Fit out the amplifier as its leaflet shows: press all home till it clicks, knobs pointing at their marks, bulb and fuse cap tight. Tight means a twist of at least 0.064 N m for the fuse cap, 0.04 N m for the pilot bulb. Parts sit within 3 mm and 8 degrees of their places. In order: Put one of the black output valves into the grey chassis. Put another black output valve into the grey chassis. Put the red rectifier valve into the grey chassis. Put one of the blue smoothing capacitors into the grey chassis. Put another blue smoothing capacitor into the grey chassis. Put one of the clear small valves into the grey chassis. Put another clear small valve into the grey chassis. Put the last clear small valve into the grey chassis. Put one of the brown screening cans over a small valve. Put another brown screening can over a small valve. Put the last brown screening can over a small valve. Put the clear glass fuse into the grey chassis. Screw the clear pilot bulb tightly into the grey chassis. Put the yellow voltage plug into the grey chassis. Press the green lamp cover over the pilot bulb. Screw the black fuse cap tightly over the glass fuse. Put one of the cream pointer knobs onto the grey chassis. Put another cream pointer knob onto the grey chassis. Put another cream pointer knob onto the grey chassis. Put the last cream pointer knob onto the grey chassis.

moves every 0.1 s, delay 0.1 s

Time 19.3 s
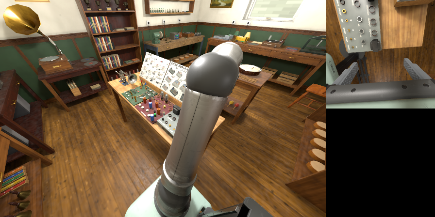C543 R577601375501600500574499567110e527527302 E458542

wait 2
R499500500 B500500499
R498500501 B500500498
R498500502500499500500 B500500497
R497500502 B500500496
R496500502500499500500 B500500495
R496500502500499500500 B500500495
R495500502500499500500 B500500494
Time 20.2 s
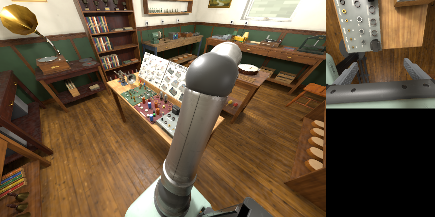C543 R576601376501600500574499568110e527527302 E458542

R494500503500498500500 B500500492
R493500503500498500500 B500500491
R493500504500498500500 B500500491
R492500504500498500500 B500500490
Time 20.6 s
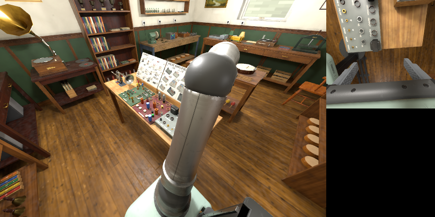C543 R574601377501600500572499569110e526527302 E458542

R492500504500498500500 B500500489
R491500504500498500500 B500500488
R490500505500498500500 B500500488
R489500505500497500500 B500500487
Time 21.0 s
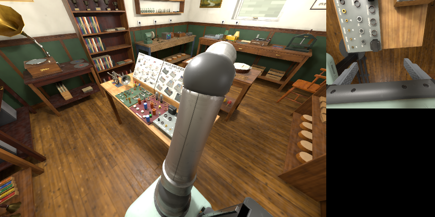C543 R570601379501600500570499572110e525527302 E458542

R489500505500497500500 B500500486
R488500505500497500500 B500500485
R488500505500497500500 B500500484
R487500505500497500500 B500500484
